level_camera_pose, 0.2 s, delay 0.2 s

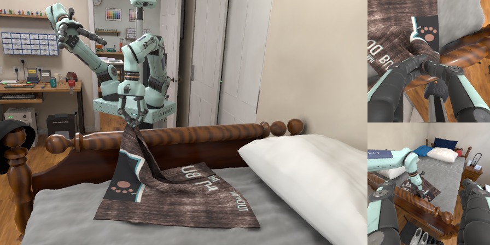R -428 76 1224, 63 39 -67, -73 0 -69, 152, tips 0 -92 177, 15 91 178, -15 91 178. L -205 386 1102, -2 99 -13, -100 -2 5, 0, tips 0 -3 173, 15 -11 179, -15 -22 174. Camera 1526, 2 32 95, 100 -5 0
R393519556563539433427500431152t500500500i500500500m500500500 L449596525498599487400498505000t500500500i500500500m500500500

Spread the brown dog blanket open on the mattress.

Ri500499500 L450612520497600494401496490000t500481487i500526487m500505499
